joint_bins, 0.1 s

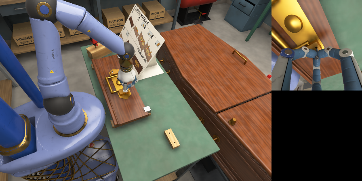R joints -75 22 -70 130 29 46 45, 378 77 84, 0 0 -100, 50 -87 0, 0, tips 0 -9 132, 8 4 132, -6 3 131. Torso joints 530. Base. Camera 187 -467 809, 25 56 -79, 92 -38 2

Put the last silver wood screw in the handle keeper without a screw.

128 129 129 128 129 128 128 0 128 128 128 128 128 128 128 128 128 128 128 128 128
